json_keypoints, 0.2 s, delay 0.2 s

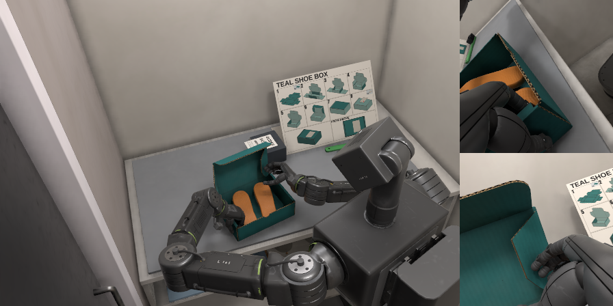R 524 -43 161, 68 60 -42, 71 -67 19, 44, tips 12 11 104, 18 68 105, 3 68 105, -11 68 102, -23 70 92. L 485 130 42, 3 10 -99, 17 98 10, 3, tips 14 -29 104, 16 -44 104, 3 -44 104, -10 -46 101, -23 -46 91. Base. Camera -301 579 1203, 64 -38 -67, -57 -81 -9
{"right": {"points": [442.1, -115.0, 211.3, 500.8, -21.3, 154.6, 546.5, -64.3, 167.0], "thumb": [12.4, 11.1, 104.3], "index": [17.6, 67.5, 105.0], "middle": [3.1, 67.6, 105.4], "ring": [-10.6, 68.1, 102.0], "little": [-22.9, 69.7, 92.2]}, "left": {"points": [481.9, 118.3, 161.6, 487.4, 141.2, 43.4, 483.4, 118.6, 41.1], "thumb": [13.5, -28.7, 104.4], "index": [16.3, -44.3, 104.4], "middle": [2.8, -44.4, 103.6], "ring": [-9.7, -46.1, 100.7], "little": [-23.0, -46.1, 91.5]}, "base": [0.0, 0.0, 0.000]}

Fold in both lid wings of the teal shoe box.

{"right": {"points": [446.6, -113.2, 210.6, 505.1, -19.5, 153.8, 550.9, -62.4, 166.1], "thumb": [12.5, 11.3, 104.3], "index": [17.6, 68.8, 105.4], "middle": [3.1, 67.2, 105.4], "ring": [-10.6, 68.3, 102.0], "little": [-22.9, 69.9, 92.1]}, "left": {"points": [482.8, 119.1, 152.0, 487.3, 140.8, 33.6, 483.9, 121.2, 31.6], "thumb": [17.5, -63.5, 85.8], "index": [16.0, -26.7, 95.1], "middle": [3.7, -36.5, 99.9], "ring": [-9.6, -46.8, 100.6]}}
